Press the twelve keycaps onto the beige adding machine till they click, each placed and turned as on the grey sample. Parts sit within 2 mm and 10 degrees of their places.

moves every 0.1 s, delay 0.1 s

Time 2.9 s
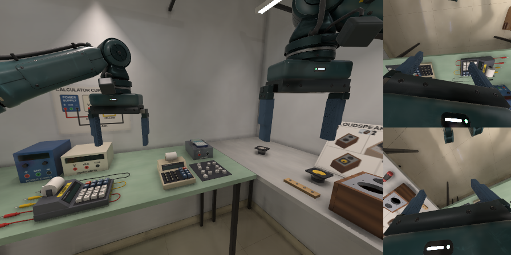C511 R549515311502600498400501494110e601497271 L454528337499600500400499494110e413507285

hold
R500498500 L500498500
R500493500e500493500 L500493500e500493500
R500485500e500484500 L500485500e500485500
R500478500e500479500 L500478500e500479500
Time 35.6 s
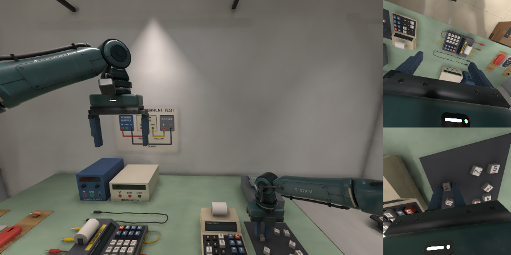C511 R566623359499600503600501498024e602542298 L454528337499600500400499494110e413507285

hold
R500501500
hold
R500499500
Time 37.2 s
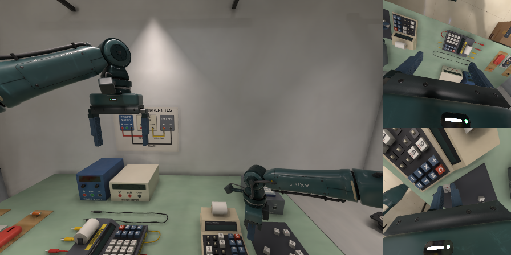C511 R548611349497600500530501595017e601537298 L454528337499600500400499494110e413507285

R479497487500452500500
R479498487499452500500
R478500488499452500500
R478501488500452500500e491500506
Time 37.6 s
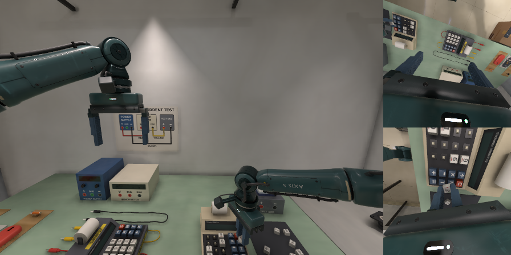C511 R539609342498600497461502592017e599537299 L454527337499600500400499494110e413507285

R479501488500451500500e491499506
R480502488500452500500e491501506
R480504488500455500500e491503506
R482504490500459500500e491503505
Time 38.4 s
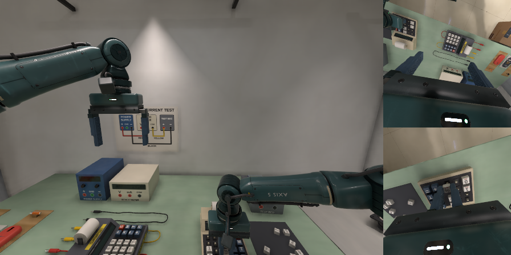C511 R526612333502600498400502503017e592539304 L454528337499600500400499494110e413507285

R500507500
R500503500
hold
hold
R500501500
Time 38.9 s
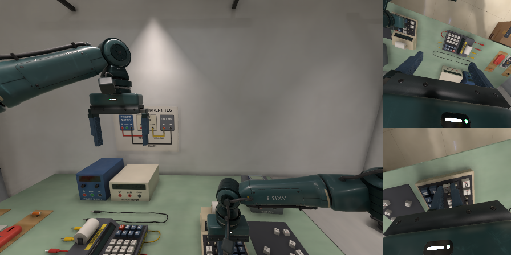C511 R526614333501600498400502502017e592540304 L454528337499600500400499494110e413507285

R501502501
R501504501
R500505501
R500507500
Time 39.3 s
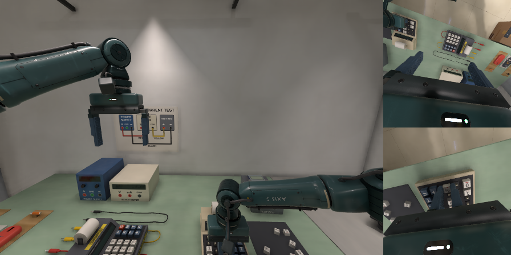C511 R526615333501600497400501502017e591541304 L454528337499600500400499494110e413507285

R500507500
hold
hold
hold
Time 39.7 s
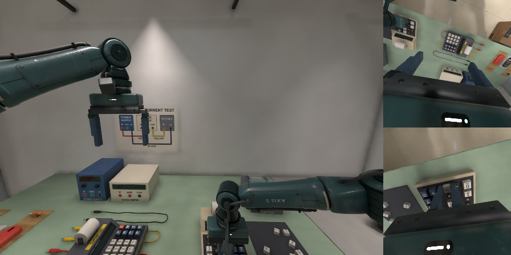C511 R526616333501600498400501502017e591541305 L454528337499600500400499494110e413507285

R500504501500500500514
R500503501500500500504
R500501500
R498498500
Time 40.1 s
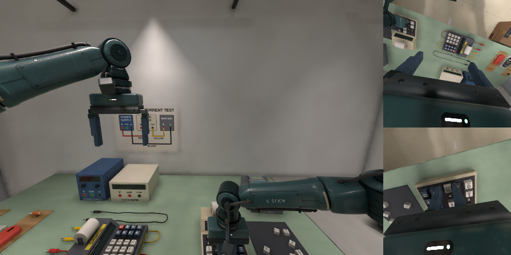C511 R526617333502600497400502502021e591541304 L454528337499600500400499494110e413507285

R499488500
R502478501500501500503
R514481504500506500500
R529491508500513500500
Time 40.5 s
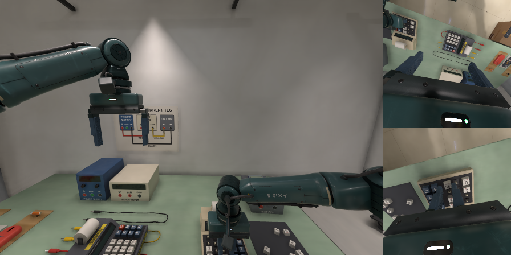C511 R527611334502600498400502503024e592539304 L454528337499600500400499494110e413507285

R545499513500520500500e528498483
R556504516500525500500e532501479
R561511517500527500500e530506479
R559517516500526500500e525509481
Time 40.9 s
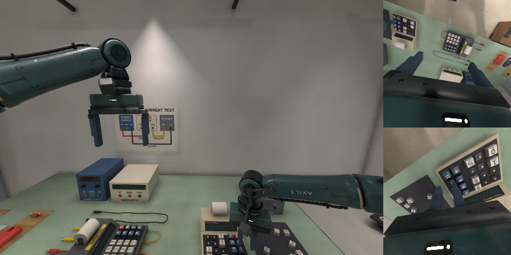C511 R546611339501600497406501534024e603539297 L454528337499600500400499494110e413507285

R546517513500521500500
R530514509500514500500
R515512505
R505511501500502499500
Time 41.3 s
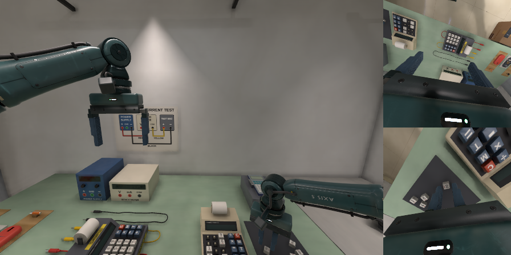C511 R563618344499600497418501558024e611542291 L454528337499600500400499494110e413507285

R500507500
hold
hold
hold
R500506500
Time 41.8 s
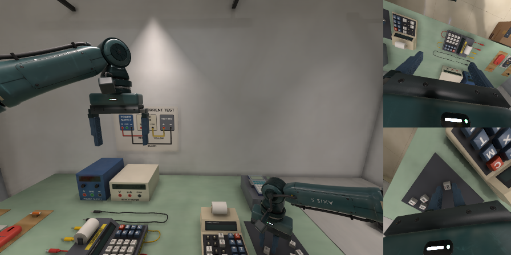C511 R564620345500600497419502558024e611544291 L454528337499600500400499494110e413507285

R500511500500499500500
R500510500
R500504501500500500485
R500501500
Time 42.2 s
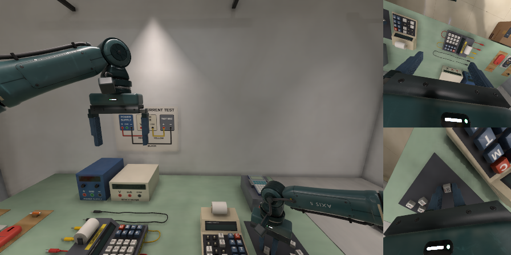C511 R564623345500600497418502558024e610545292 L454528337499600500400499494110e413507285

hold
hold
R500499500
R500489500
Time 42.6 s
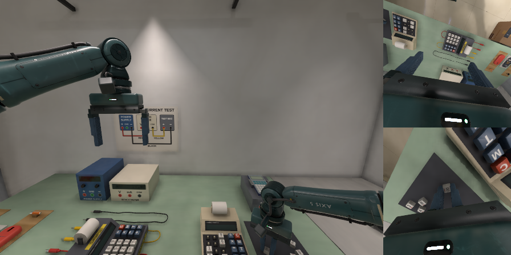C511 R564624345500600497418502558017e610545292 L454528337499600500400499494110e413507285

R498478500500501500500
R488476498500507500500
R475481494500515500500
R461482491500524500500
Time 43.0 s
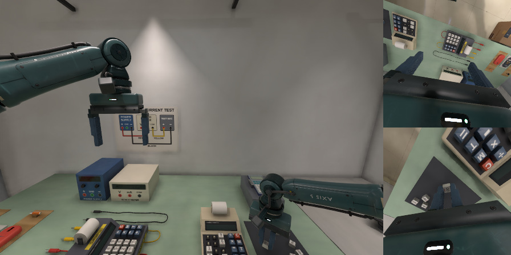C511 R560616344500600497423502563017e610542291 L454528337499600500400499494110e413507285

R452482489500530500500e479485515
R448485487500533500500e474485518
R447492487500534501500e471489518
R447500487500534501500
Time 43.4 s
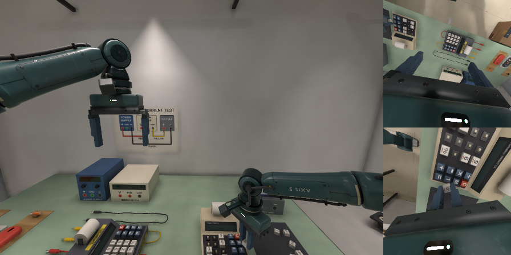C511 R540610339499600498457502590017e602538297 L454528337499600500400499494110e413507285

R450505487500532500500
R460507489500525500500
R474508493500517501500
R487509497500509501500
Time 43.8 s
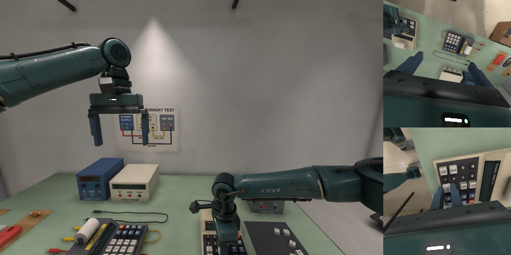C511 R521611335498600498497502600017e588536305 L454528337499600500400499494110e413507285

R496510500
R500508500
hold
hold
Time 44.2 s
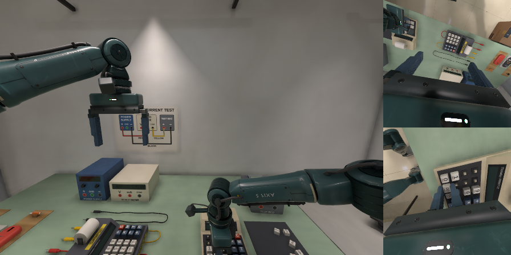C511 R519615334497600498502502600017e586538306 L454528337499600500400499494110e413507285

hold
R501500501
R501501501
R501503501
R501505500
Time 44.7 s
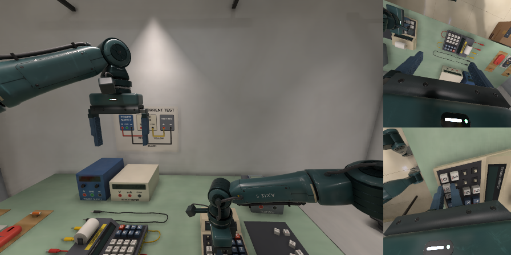C511 R519615335497600498502502600017e586538306 L454528337499600500400499494110e413507285

R500506500
R500507500
R500505500
hold
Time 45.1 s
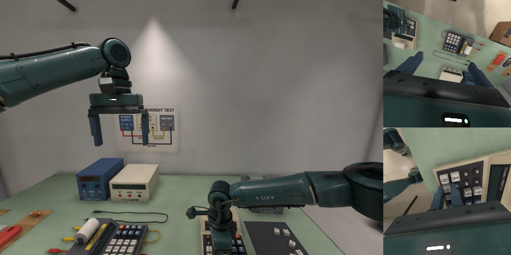C511 R519617335497600498502502600017e586539307 L454528337499600500400499494110e413507285

hold
R500503501500500500514
R500501501500500500504
hold
R500498501
